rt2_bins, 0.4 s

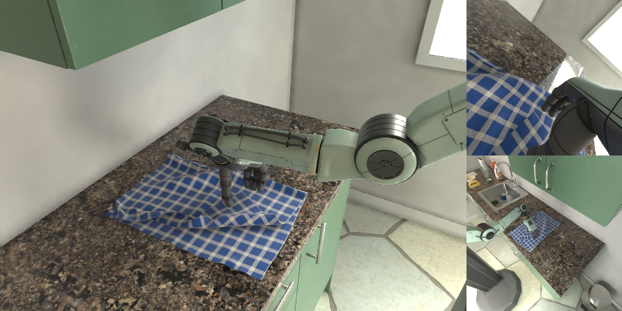R 65 632 40, -4 -4 -100, 100 -7 -4, 72, tips 20 11 149, 27 102 150, 5 102 150, -16 103 146. Camera -571 223 681, 68 46 -57, 54 -84 -3

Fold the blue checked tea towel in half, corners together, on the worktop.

0 128 128 115 128 128 128 96 128 128 128 128 128 128 128 128 128 128 128 128
